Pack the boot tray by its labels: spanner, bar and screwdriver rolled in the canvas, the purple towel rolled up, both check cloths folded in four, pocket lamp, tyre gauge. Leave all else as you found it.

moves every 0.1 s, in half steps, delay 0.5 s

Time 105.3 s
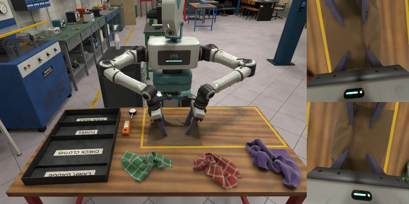C533 R513678454529595506498507400071e434601493 L541679454471595508502493600062e625603489

R499504510508500501500 L501504511511500499500
R500504506508500501504 L501506509509500499504
R500502506508500501500 L501506509509500499500
R500504506 L502506507508500501500
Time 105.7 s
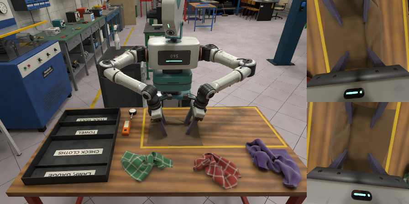C533 R513678455529595509498510401080e434601493 L542678456471595510502490599071e625602489

R500504506504500499500
R499504504504500499500
R499506502
hold
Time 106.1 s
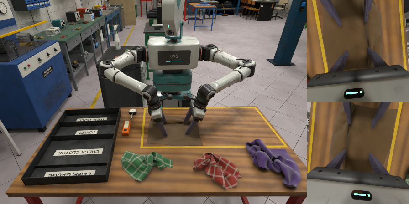C533 R513677457529595512498513401089e434601493 L542678457471595514502486599080e624603488

R499506502 L501508503
R500502500 L500506500
R499500497 L501502498
R499494496 L501496498
